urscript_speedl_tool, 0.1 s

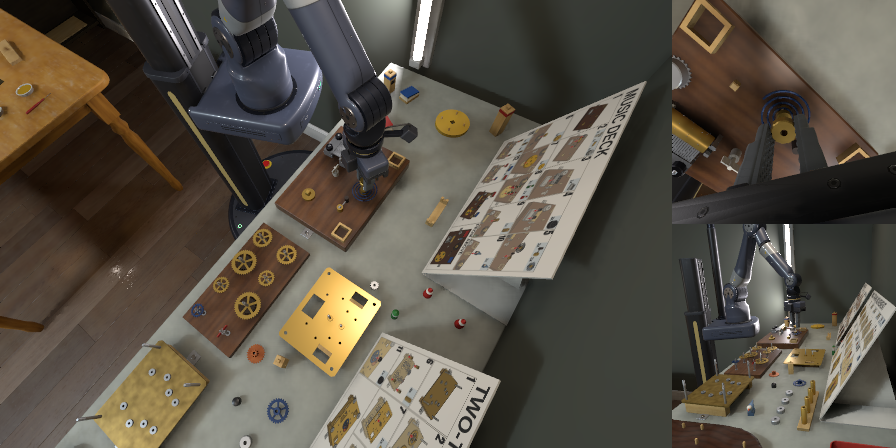R 15 634 402, 0 100 -1, 42 -1 -91, 23. Base. Camera 720, -7 90 42, 100 8 0

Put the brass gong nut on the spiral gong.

speedl(in_tool([-0.010, 0.000, 0.019, 0.00, 0.00, 0.00]), a=5)
rq_move(221)
set_base([0.000, 0.000, 0.00])
